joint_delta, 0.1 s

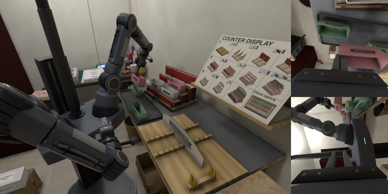R joints 0 59 13 96 29 97 131, 278 2 190, -89 45 0, 0 0 -100, 22. L joints 77 8 -27 96 -9 81 -33, -48 511 197, -19 -45 -87, 92 -38 0, 2. Torso joints 593. Base. Camera 759 -250 585, -60 64 -47, 75 67 -4

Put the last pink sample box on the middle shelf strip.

L502497498406542551504498 B500500500
